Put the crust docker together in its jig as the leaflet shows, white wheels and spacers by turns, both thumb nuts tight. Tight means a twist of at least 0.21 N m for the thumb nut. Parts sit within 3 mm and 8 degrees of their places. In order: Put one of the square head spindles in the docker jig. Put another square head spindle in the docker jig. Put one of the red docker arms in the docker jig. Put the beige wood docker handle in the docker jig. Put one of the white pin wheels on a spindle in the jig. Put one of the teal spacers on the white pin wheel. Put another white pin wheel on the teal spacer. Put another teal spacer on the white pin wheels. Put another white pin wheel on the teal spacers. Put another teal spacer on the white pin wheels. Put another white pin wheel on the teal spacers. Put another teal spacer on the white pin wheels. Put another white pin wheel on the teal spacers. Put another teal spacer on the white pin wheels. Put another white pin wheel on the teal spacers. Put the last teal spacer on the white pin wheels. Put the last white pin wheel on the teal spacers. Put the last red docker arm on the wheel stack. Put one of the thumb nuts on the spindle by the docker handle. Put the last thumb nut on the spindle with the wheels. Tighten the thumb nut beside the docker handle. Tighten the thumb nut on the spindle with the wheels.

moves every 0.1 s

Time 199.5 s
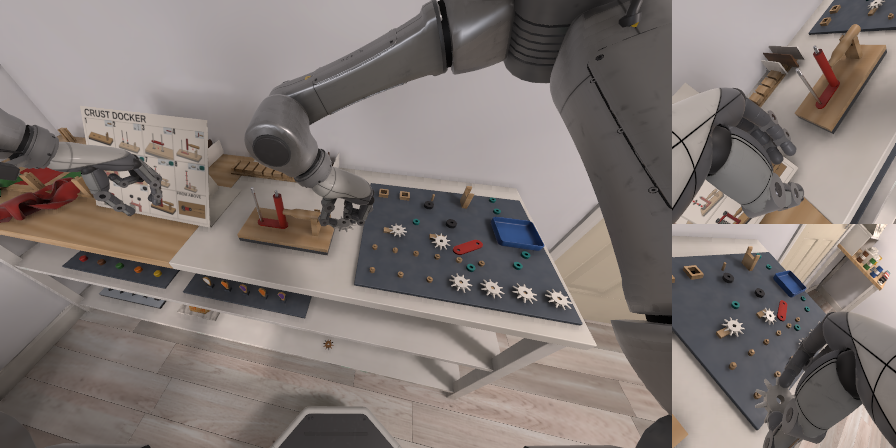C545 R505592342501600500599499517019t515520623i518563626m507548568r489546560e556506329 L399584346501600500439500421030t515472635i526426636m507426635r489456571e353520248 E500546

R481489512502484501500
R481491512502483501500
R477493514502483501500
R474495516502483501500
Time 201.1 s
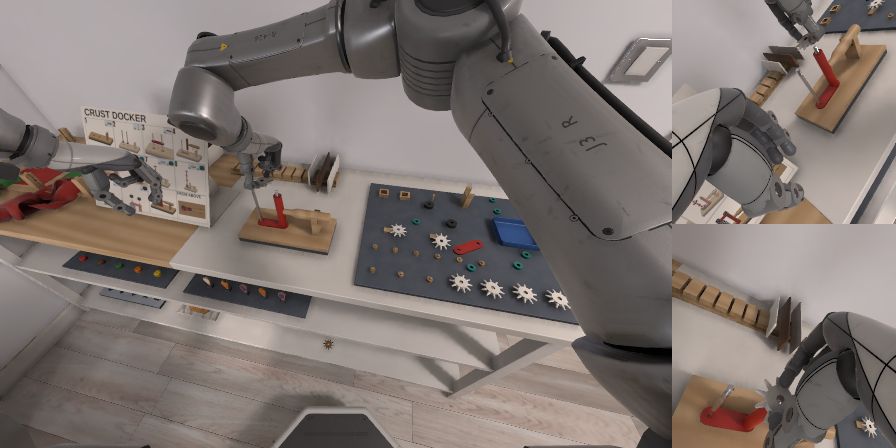C545 R455588373495600503541499591019t515521623i518563626m507548568r489546560e529513326 L399584346500600500439500421030t515472635i526426636m507426635r489456571e353520248 E500546

R479500514502487502500
R483500511502489502500
R487502509502492502500
R490505506501495502500
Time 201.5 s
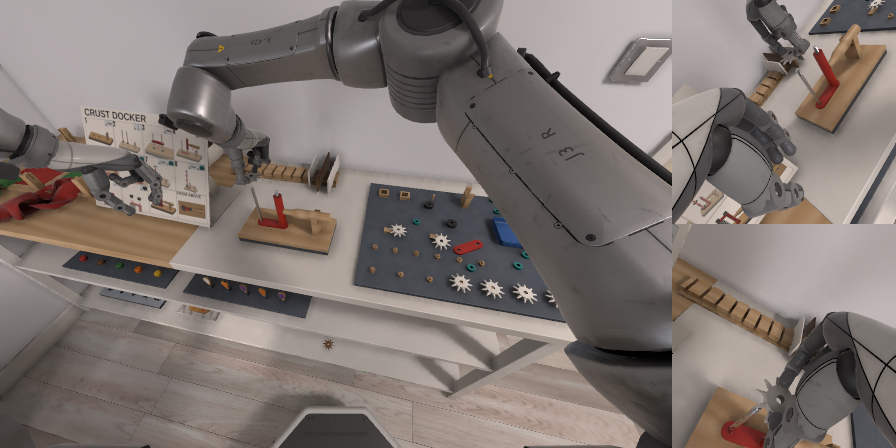C545 R447588378493600504528498596019t515521623i518563626m507548568r489546560e526516326 L399584346500600500439500421030t515472635i526426636m507426635r489456571e353520248 E500546

R494509503500497501500
R497511501t501511498i502490495
R500509500t501509498i502492496
R501506499501500501500t501508498i501493496m500500502r500500501
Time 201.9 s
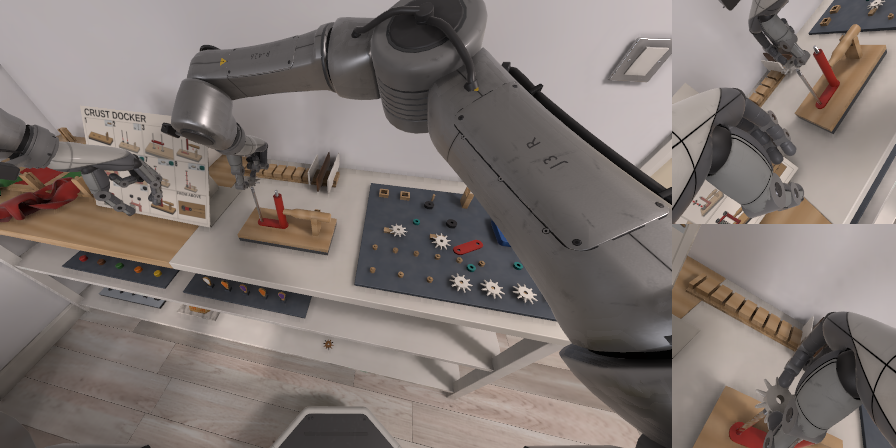C545 R446593379493600503526499596019t515520623i519563625m507548568r489546560e525519327 L399584346501600500439500421030t515472635i526426636m507426635r489456571e353520248 E500546

Rt501508498m500499503r500499502
Rt501508498r500499503
hold
hold
R501500498
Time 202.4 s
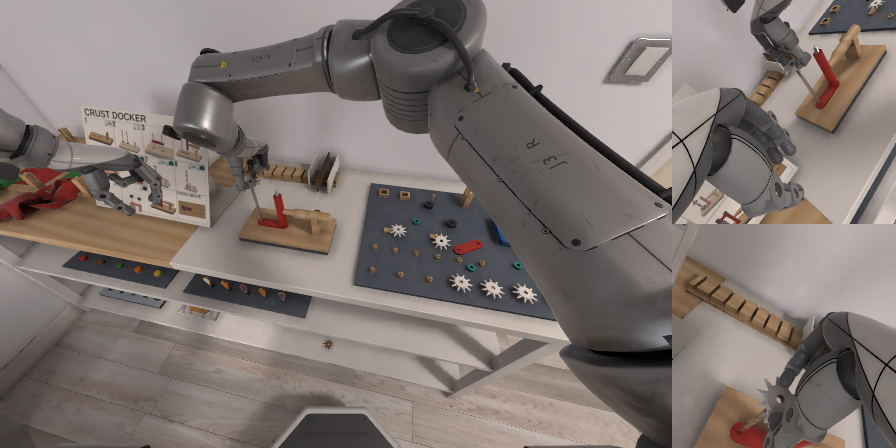C545 R446593379492600504526498596019t515521623i519563625m507547571r489545563e525520327 L399584346501600500439501421030t515472635i526426636m507426635r489456571e353520248 E500546

R501501497
R501503497
R502503498
R502504499
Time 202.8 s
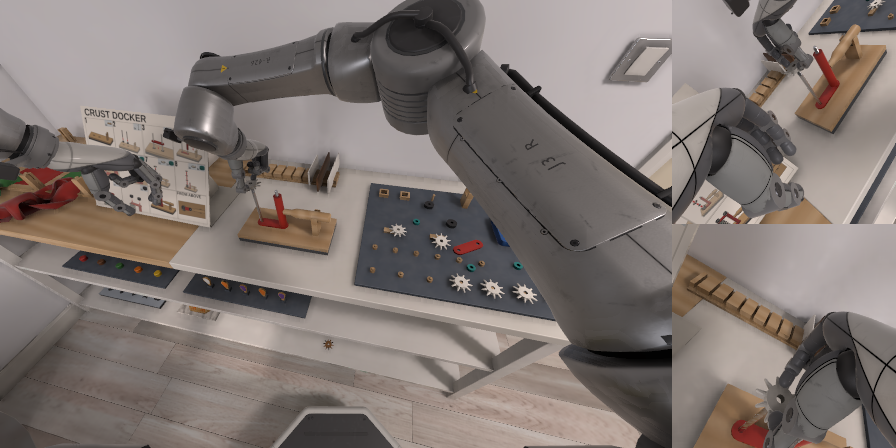C545 R446595378492600504526498596019t515521623i519563625m507547571r489545563e525520327 L399584346501600500439501421030t515472635i526426636m507426635r489456571e353520248 E500546

R501503499
R501503499
R501502499
R501502499
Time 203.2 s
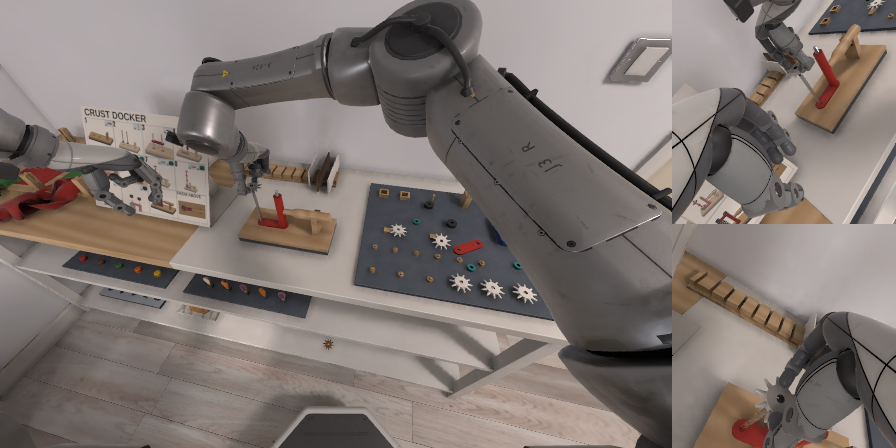C545 R446596378492600504526498596019t515521623i519563625m507547571r489545563e525521327 L399584346501600500439500421030t515472635i526426636m507426635r489456571e353520248 E500546

R501502499
R501502499
R501502499
hold
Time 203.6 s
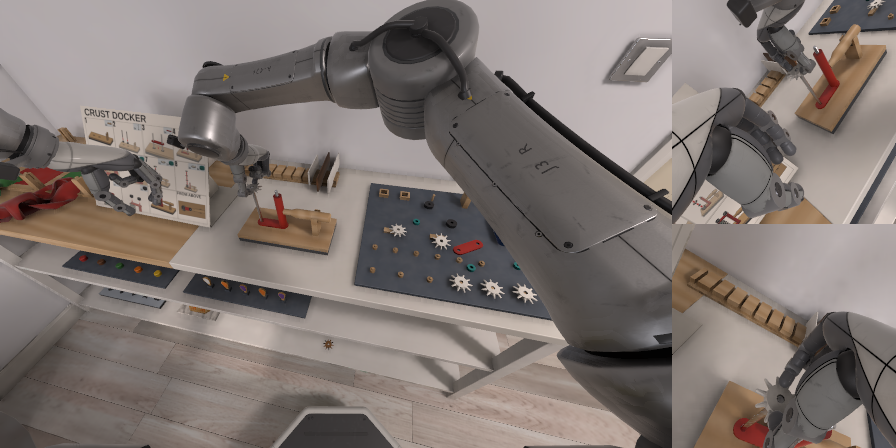C545 R446598378492600504526498596019t515521623i519563625m507547571r489545563e524522328 L399584346501600500439501421030t515472635i526426636m507426635r489456571e353520248 E500546

hold
hold
R501500498
R501501499
R501504499
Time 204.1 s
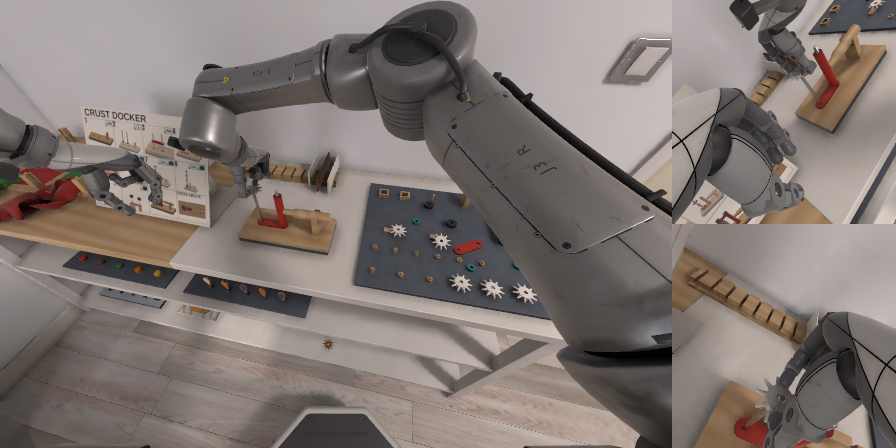C545 R446598378492600504526498596019t515521623i519563625m507547571r489545563e524522328 L399584346501600500439501421030t515472635i526426636m507426635r489456571e353520248 E500546

R502505499
R502506499
R501506499
R501505499
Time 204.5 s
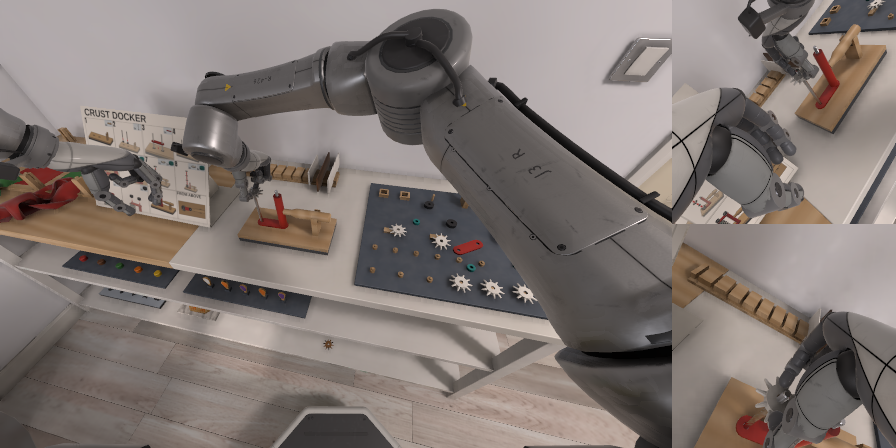C545 R446601378492600504526498596019t515521623i519563625m507547571r489545563e524524328 L399584346501600500439500421030t515472635i526426636m507426635r489456571e353520248 E500546

R501504499
hold
R501501498i501493497m500500501r500500501
hold
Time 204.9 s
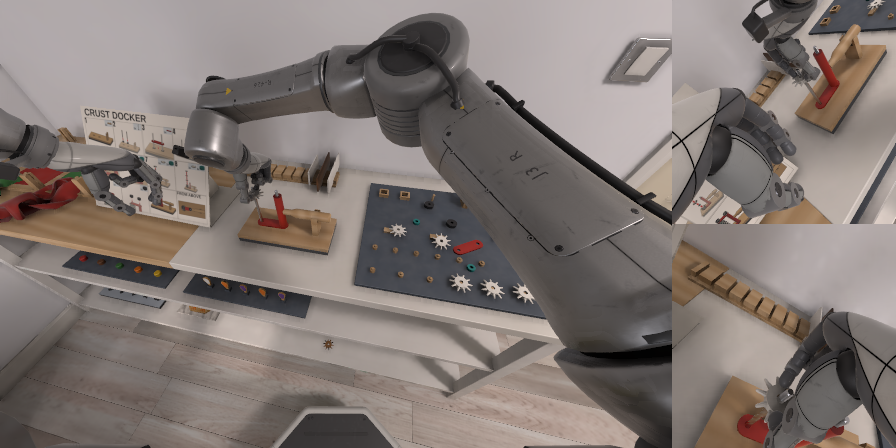C545 R446602378492600504526498596019t515521623i519563625m507547571r489545564e524524328 L399584346501600500439500421030t515472635i526426636m507426635r489456571e353520248 E500546

hold
hold
Rt501506500i501496499m500500501
Rt499500505i499508505m500499503r500499503
Rt498493508i498521507m500498505r500499505
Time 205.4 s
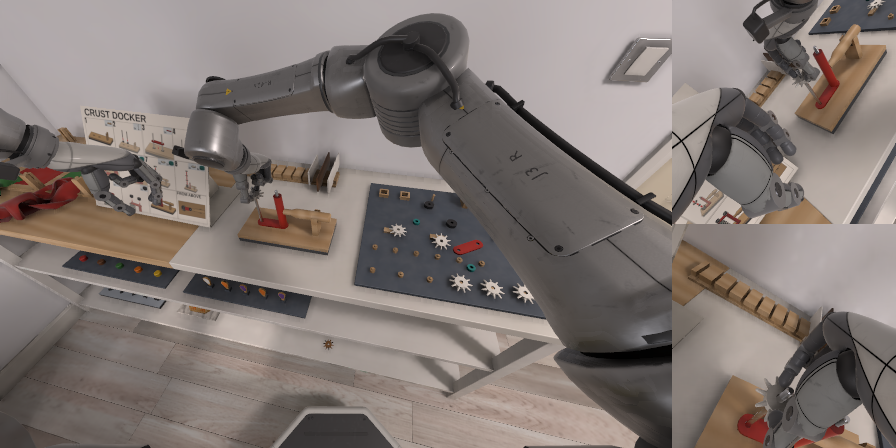C545 R446603378492600504526498596019t515522626i518566628m507547573r489545566e524524328 L399584346501600500439501421030t515472635i526426636m507426635r489456571e353520248 E500546

Rt497487508i498526507m499500507r500499506
Ri499522504m499501506r500499504
Rt499493501
Rt500496500
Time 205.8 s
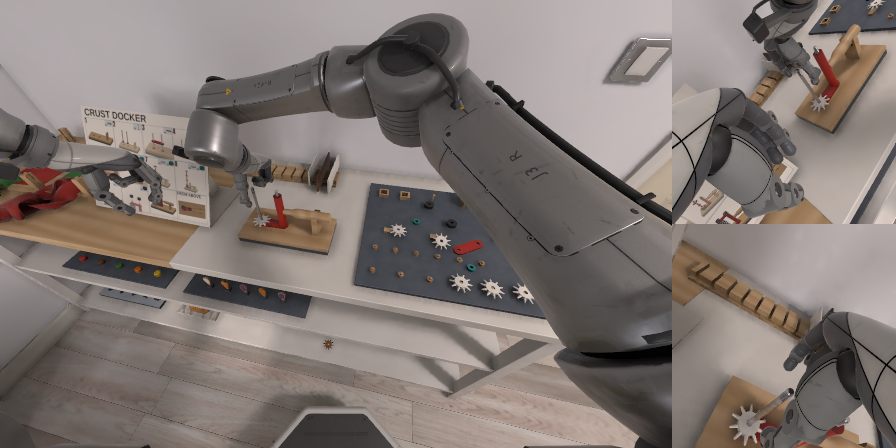C545 R446603378492600504526498596044t512510632i517592634m506547580r489543571e524524328 L399584346501600500439501421030t515472635i526426636m507426635r489456571e353520248 E500546

hold
Rt500501500
Rt500501500
hold
hold
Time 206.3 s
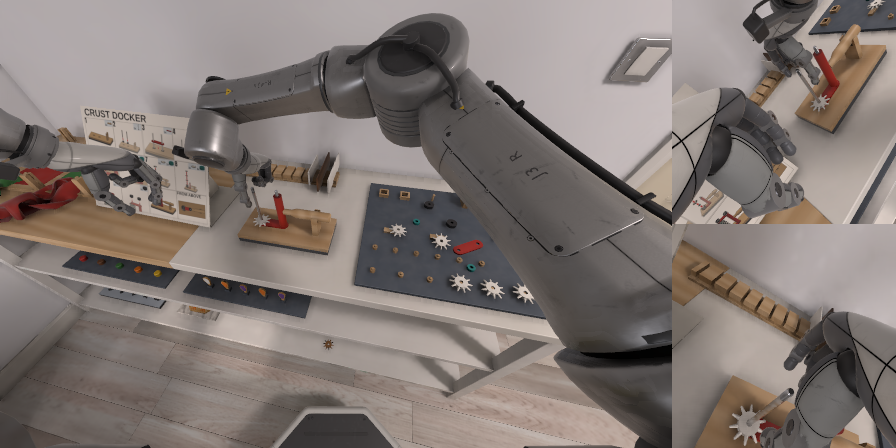C545 R446603378492600504526498596045t512509632i517593634m506547580r489543571e524524328 L399584346501600500439501421030t515472635i526426636m507426635r489456571e353520248 E500546

R501495499
R501490499
R502481499
R503475499
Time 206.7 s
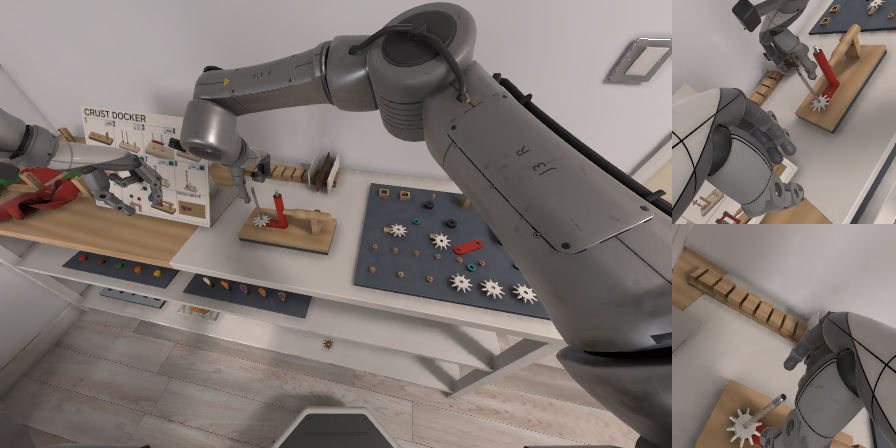C545 R446597378492600504526498596045t512509632i517593634m506547580r489543571e524522328 L399584346501600500439500421030t515472635i526426636m507426635r489456571e353520248 E500546

R510470499
R520471499500500499500
R535482500
R546496500499500499500t501502498i500498498
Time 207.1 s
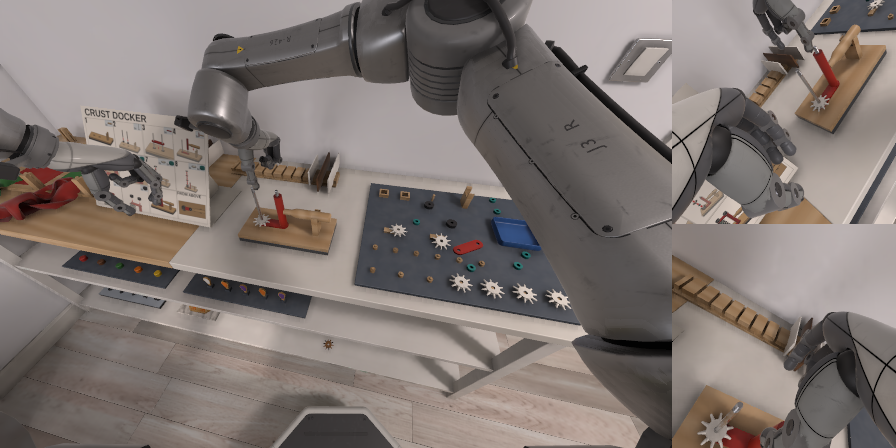C545 R456589379493600505526498596045t512509632i517593634m506547580r489543571e533515328 L399584346501600500439501421030t515472635i526426636m507426635r489456571e353520248 E500546

R552504500t500504500i500496500m500500499e541490506
R553505500499501499500t500501499i499499499m501500500
R553505499499501498500t500501500i499500500
R552506499t500504499i500496499m500500499r500500499
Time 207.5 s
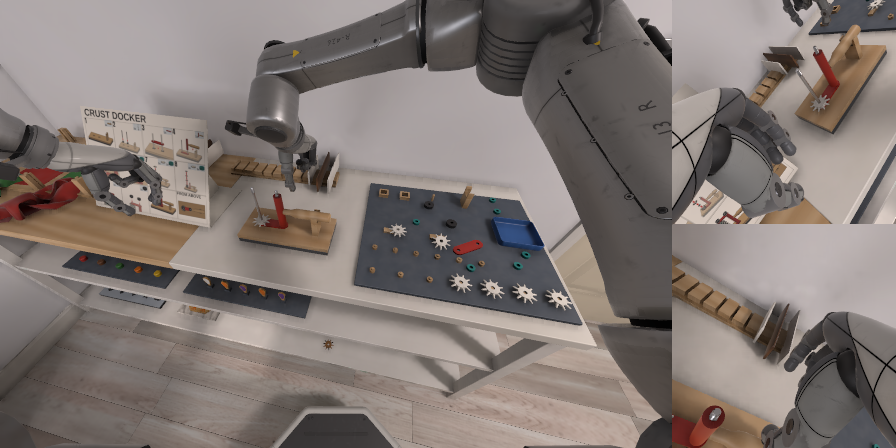C545 R478591379494600504527498596041t512511631i516590633m507547580r489543571e551510330 L399584346501600500439501421030t515472635i526426636m507426635r489456571e353520248 E500546

R552505500499500498500t500500499i500500499m499500500r500500501
R553505501t501502495i500497495
R553505501498500499500i500498495m500500501r500500501
R553505500498500498500t501503495i500497495
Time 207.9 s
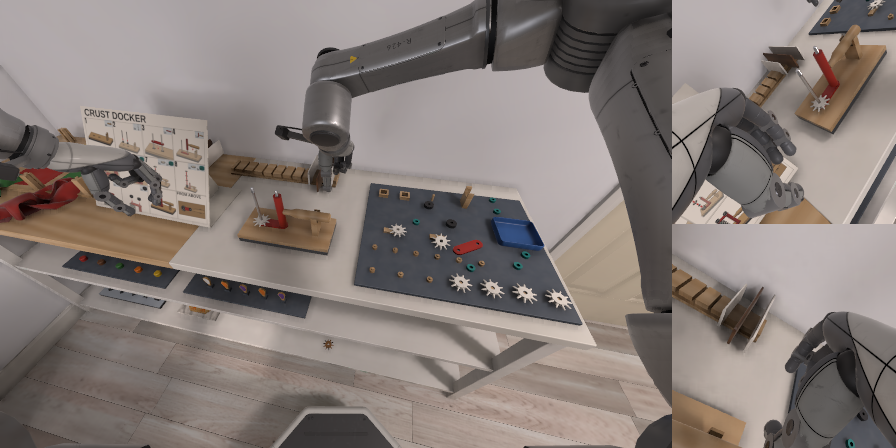C545 R499594380495600502527499596036t513514626i516586628m506547580r489543572e570509329 L399584346501600500439501421030t515472635i526426636m507426635r489456571e352521248 E500546

R552504499t501504496i500498497
R552505499t500504501i500497500m500500499r500500499
R552506499499501499500t500499501i500499499m500500499e538500489
R552505500t500502498i500496498m500499500
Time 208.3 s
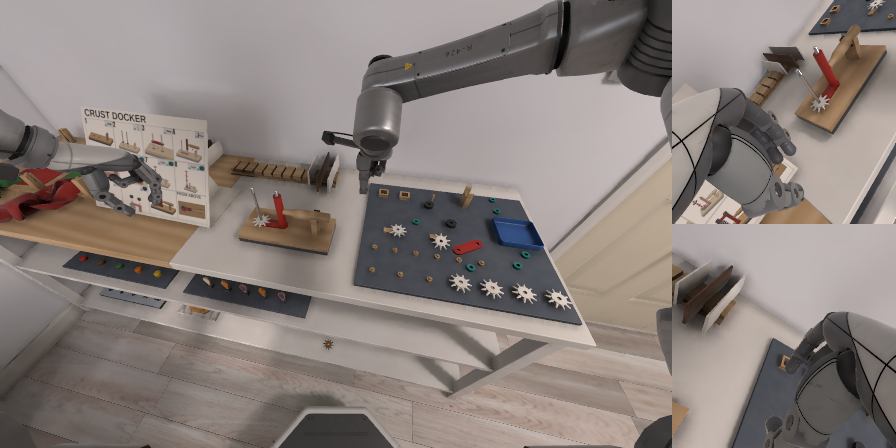C545 R520596380497600502527499596033t514516626i516583626m507547580r489543571e587509325 L399584346501600500439501421030t515472635i526426636m507426635r489456571e352521248 E500546

R551504500499501498500m500500501
R552505499t501504497i501497498r500500501
R551507499t501503499i501497499
R551510499499500499500i501495500
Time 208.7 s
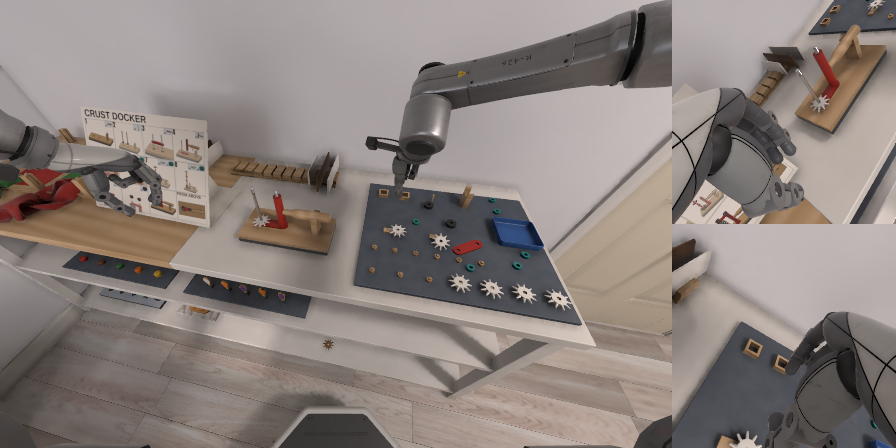C545 R542599381498600501528500596027t515520622i517579623m507547581r489543572e603510318 L399585346501600500439501421030t515472635i526426636m507426635r489456571e352521248 E500546

R547516500499500498500t500503500
R543525500i500496500e521512491
R533535501t500503500
R522540500t501504500
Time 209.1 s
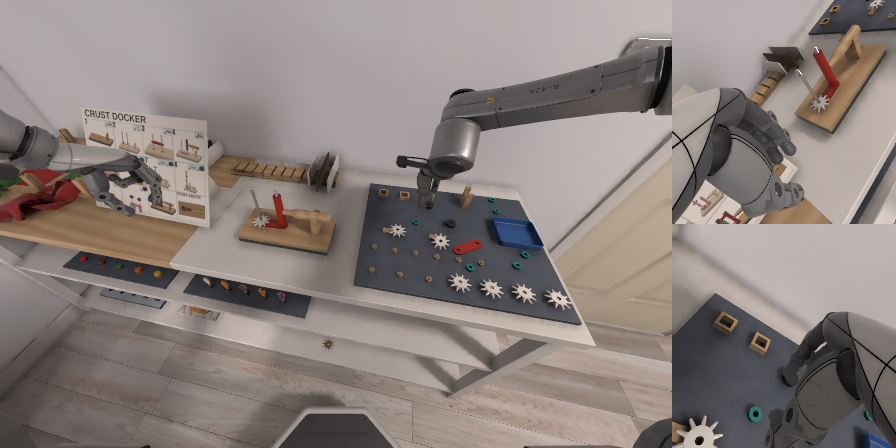C545 R557611382500600500527500596022t515523622i517575624m507547581r489543572e613515314 L398584346501600500439501421030t515472635i526426636m507426635r489456571e352521248 E500546

R512540500t500501500
R506536499t500503499i501495499m500500498r500500498
R503529499t500501500i500499500m500500499r500500499
R501522498t500502500i500499500
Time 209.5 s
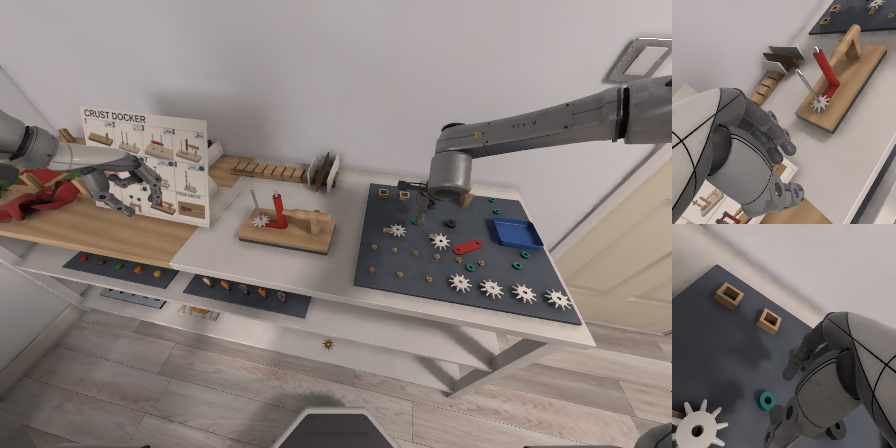C545 R560625381500600500528500596018t516526622i518573623m507547579r489543571e614524317 L398585346501600500439500421030t515472635i526426636m507426635r489456571e352521248 E500546

R501515499i499502500m500500501r500500501
R501509499i500501500
R501504499
hold
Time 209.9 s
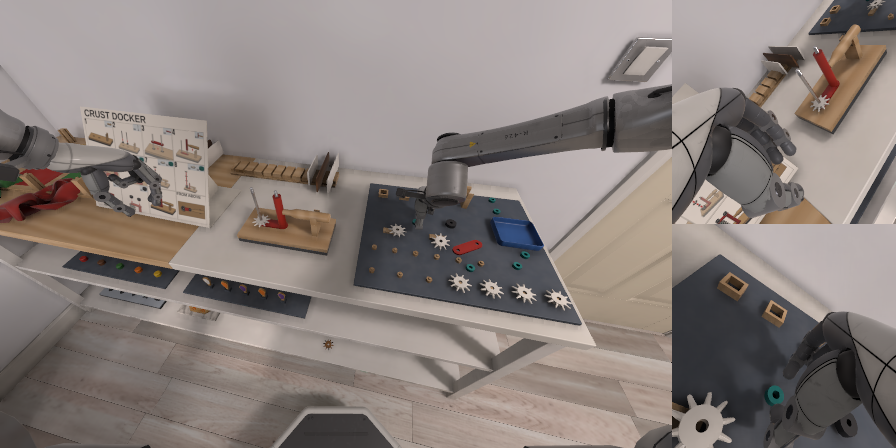C545 R560629381500600500528500596018t516527622i518574623m507547580r489543571e613527319 L398584346501600500439501421030t515472635i526426636m507426635r489456571e352521248 E500546

R500499499
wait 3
R501500499
R501501499
R501502499
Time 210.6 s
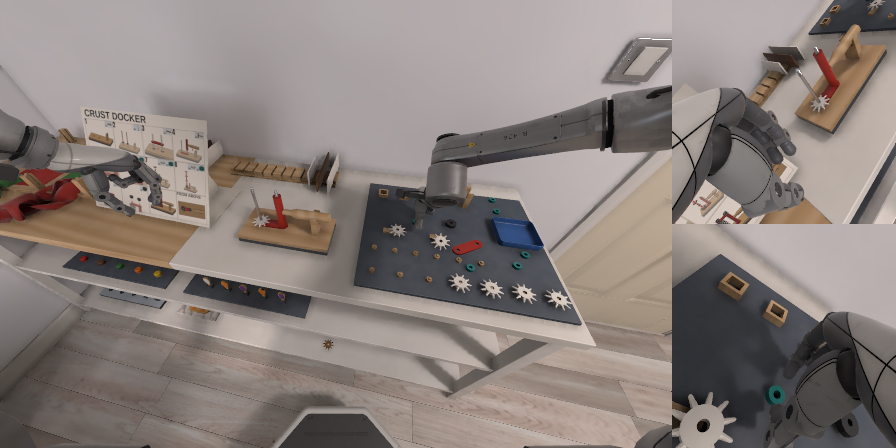C545 R560630381500600500528500596018t516527622i518574623m507547580r489543571e613527319 L398584346501600500439500421030t515472635i526426636m507426635r489456571e352521248 E500546

R500504499
R500505499
R501505499
R501504499
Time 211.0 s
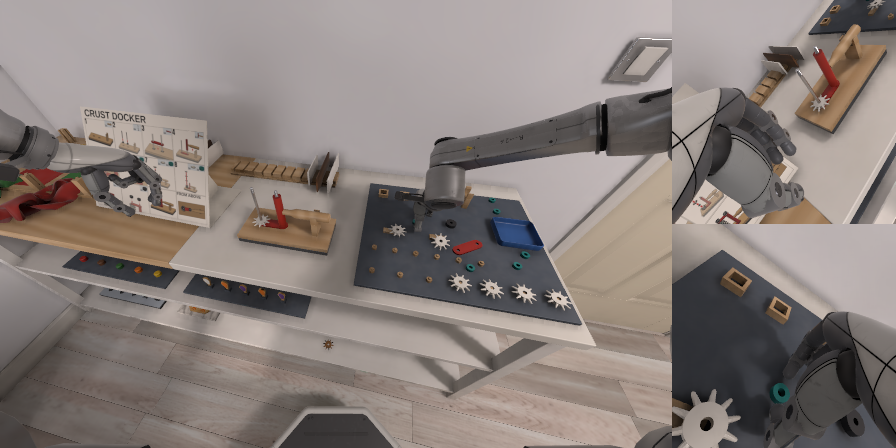C545 R560632381500600500528500596018t516527622i518574623m507547580r489543571e612528320 L398585346501600500439500421030t515472635i526426636m507426635r489456571e352521248 E500546

R501503499
R501502499
R501501499
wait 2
Rt501503500i500497500
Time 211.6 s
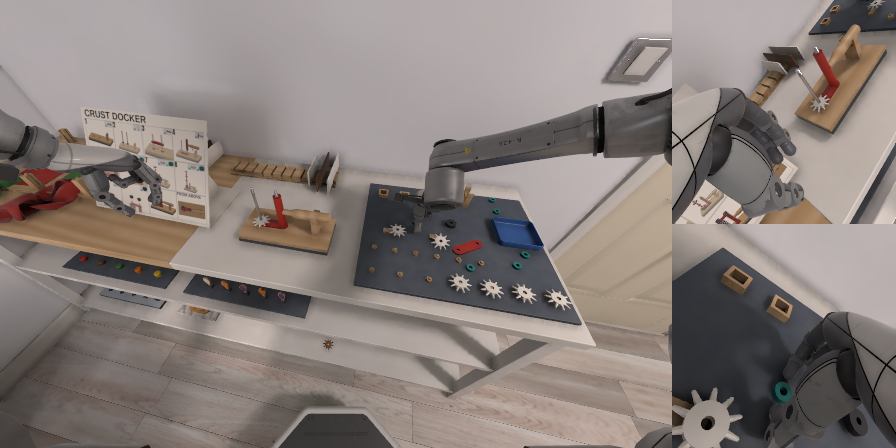C545 R560633382500600500528500596018t516527622i518574623m507547580r489543571e612529320 L398584346501600500439501421030t515472635i526426636m507426635r489456571e352521248 E500546

Rt501505500i500496500
hold
R501500499t501505500i501496501
Rt501505500i501496501
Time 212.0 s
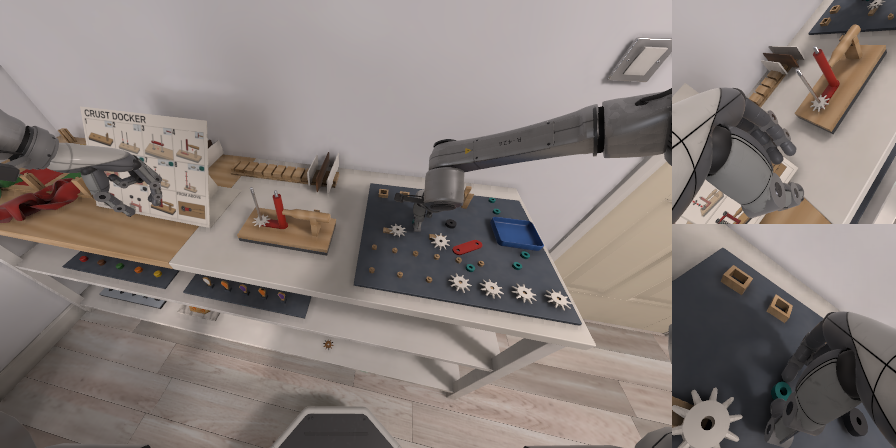C545 R560633382500600500528500596010t517533622i518570623m507547580r489543571e612529320 L398585346501600500439501421030t515472635i526426636m507426635r489456571e352521248 E500546

Ri501496500
Rt501505500i500495500
Rt500501500i500499500
Rt500503499i500497499m500500499r500500499
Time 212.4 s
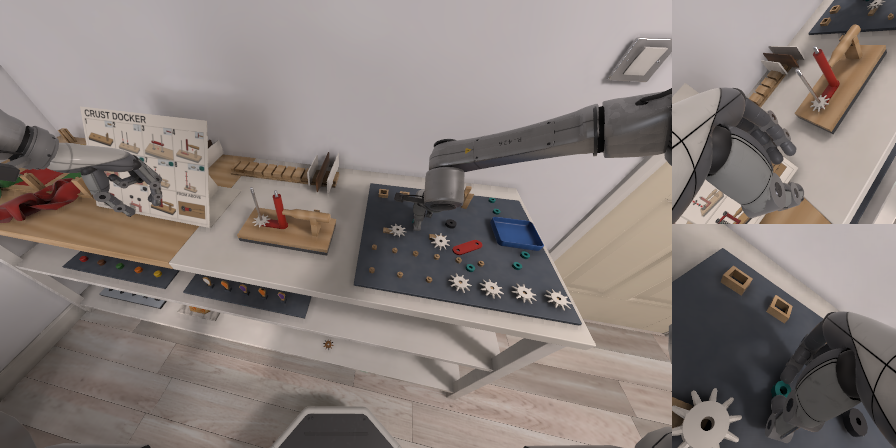C545 R560632382500600500528500596006t517535622i519567624m507547580r489543571e612529320 L398585346501600500439501421030t515472635i526426636m507426635r489456571e352521248 E500546

Rt500505498i500495498m500500496r500500497
Rt500505498
Rt500506498i501494498m500500497r500500497
Rt500505498m500500497r500500497
Rt500505499m500500497r500500497
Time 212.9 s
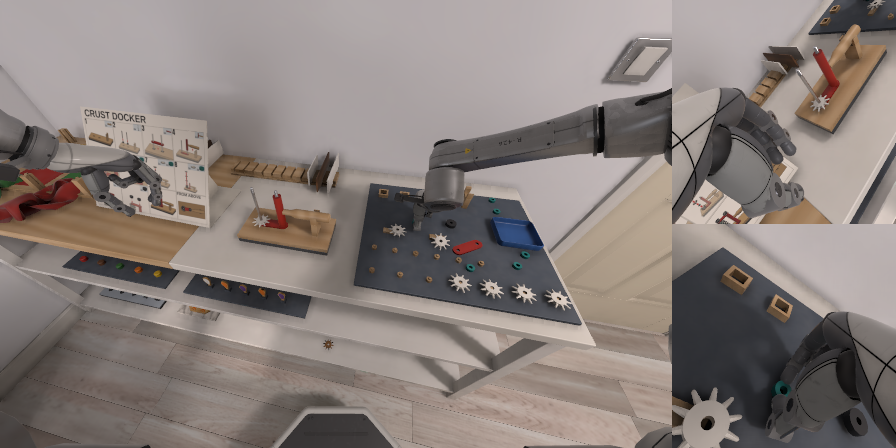C545 R560633382500600500528500596005t517536622i519566623m507547576r489543567e612529320 L398585346501600500439500421030t515472635i526426636m507426635r489456571e352521248 E500546

Rt500505499m500500497r500500497
Rt500505499m500500497r500501497
hold
Rt500505498m500500497r500501497
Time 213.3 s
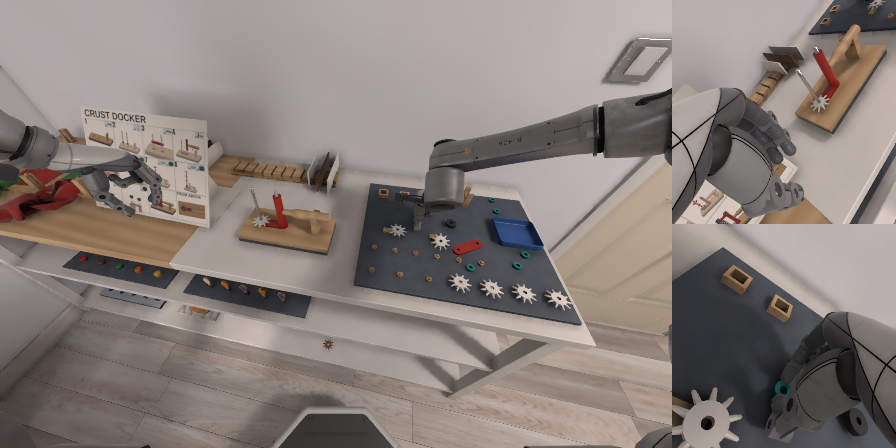C545 R560633382500600500528500596005t517536622i519566623m507547572r489544564e612529320 L398585346501600500439501421030t515472635i526426636m507426635r489456571e352521248 E500546

hold
Rt500505499m500501497r500501498
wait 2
Rt500506498m500501499r500501499
R501499499
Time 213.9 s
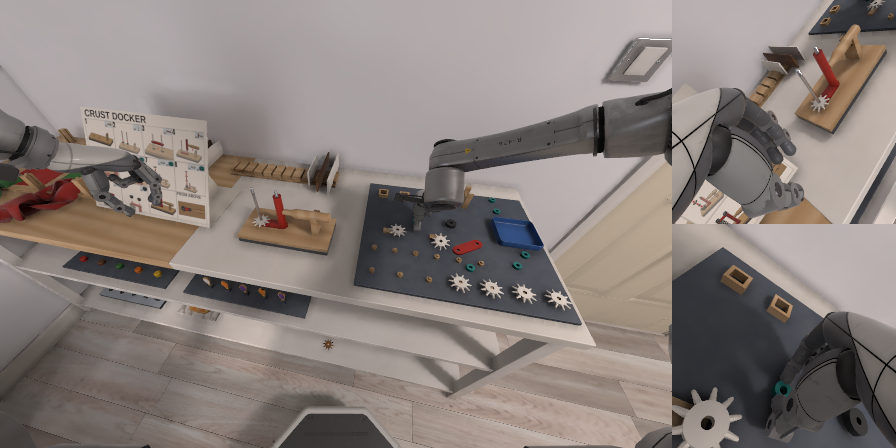C545 R560633382500600500528500596005t517536622i519566623m507548568r489546561e612529320 L398585346501600500439501421030t515472635i526426636m507426635r489456571e352521248 E500546

Rt500506498
R501498499t500505499
hold
R501497499t500505498
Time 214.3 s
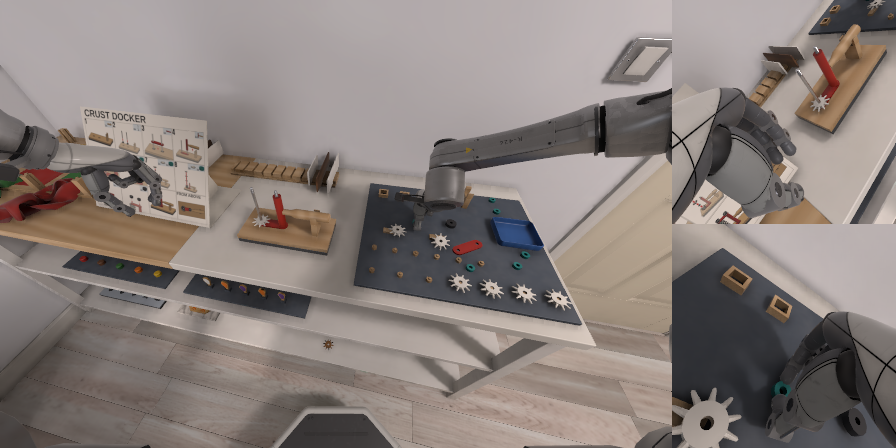C545 R560632381500600500528500596005t517536622i519566623m507549568r489546560e612529320 L398585346501600500439500421030t515472635i526426636m507426635r489456571e352521248 E500546

Rt500506498e497497501
R501498499t500506499
R500498499t500506499
R500497500t500506498
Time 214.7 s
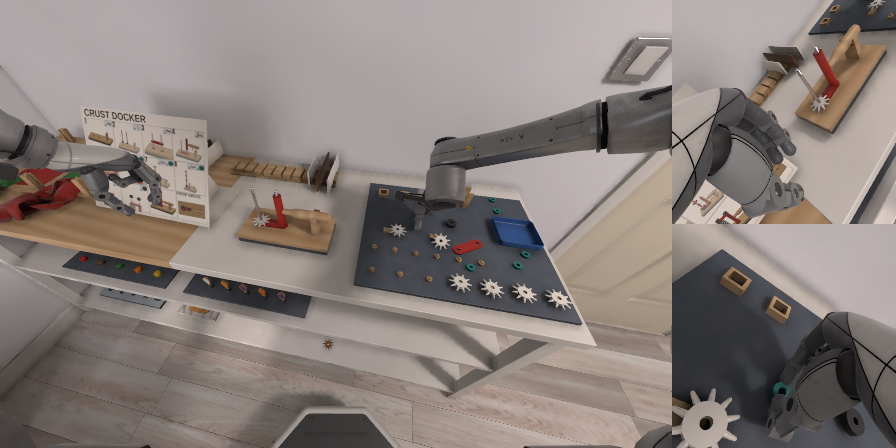C545 R560631381500600500528500596005t517536622i519565623m507549568r489546560e612527320 L398584346501600500439500421030t515472635i526426636m507426635r489456571e352521248 E500546

R501496500t500506498
R501495499t500506498
R501495499t500506498
R501495499t500506498
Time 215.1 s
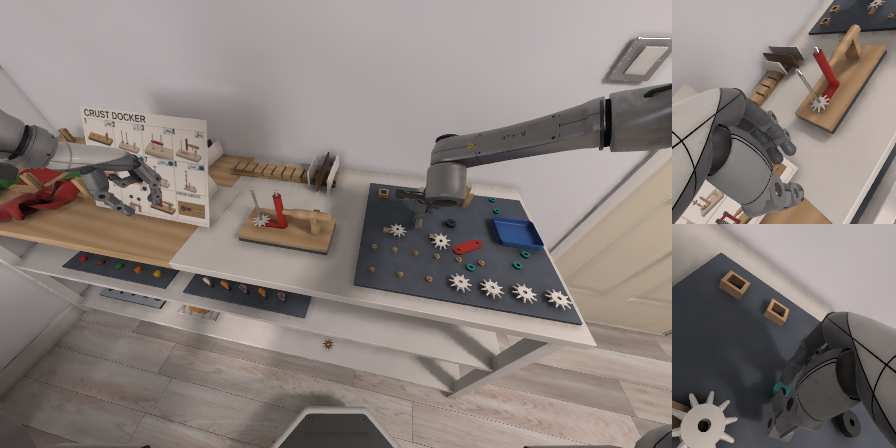C545 R560630381500600500528500596005t517536623i519565623m507549568r489546560e612526319 L398584346501600500439500421030t515472635i526426636m507426635r489456571e352521248 E500546

R501495499t500506498
R500495499t500506498
Rt500506498
Rt500506497
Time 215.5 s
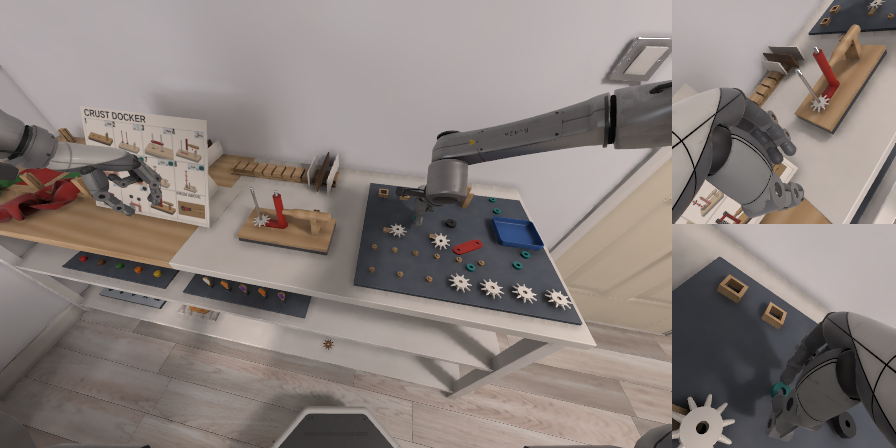C545 R560628382500600500528500596005t517536623i519565623m507549568r489546560e612525319 L398584346501600500439501421030t515472635i526426636m507426635r489456571e352521248 E500546

Rt500506497
Rt500506497
Rt500506498
Rt500506498
